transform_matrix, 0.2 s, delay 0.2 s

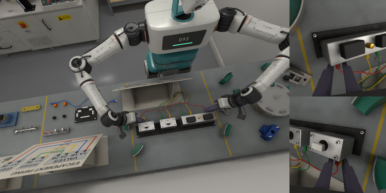R 440 -277 59, -7 49 -87, 1 -87 -50, 23. L 436 144 62, -7 -38 -92, 1 -92 38, 23. Base. Camera 624 -224 894, -38 -1 -93, 14 99 -6
right matrix: 0.998 0.007 -0.067 0.440 0.039 -0.868 0.495 -0.277 -0.054 -0.496 -0.866 0.059; gripper: 0.023
left matrix: 0.997 0.010 -0.071 0.436 -0.018 -0.924 -0.382 0.144 -0.069 0.383 -0.921 0.062; gripper: 0.023
base: 0.000 0.000 0.000

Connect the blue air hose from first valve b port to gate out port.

right matrix: 0.997 -0.051 -0.049 0.446 -0.020 -0.873 0.487 -0.303 -0.068 -0.485 -0.872 0.109; gripper: 0.050
left matrix: 0.997 0.070 -0.041 0.438 0.049 -0.924 -0.380 0.150 -0.065 0.377 -0.924 0.110; gripper: 0.050
